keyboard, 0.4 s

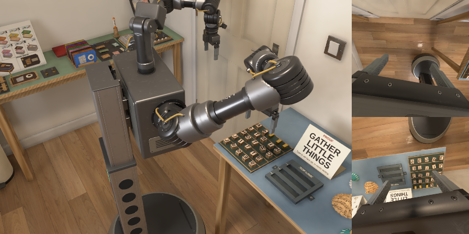R 290 808 942, 0 100 -1, -60 1 80, 110. L 159 844 1587, 0 100 0, 36 0 -93, 110. Base. Camera 1070, -3 63 78, 100 4 0

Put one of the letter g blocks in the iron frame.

R> a44 f33 w64 q9
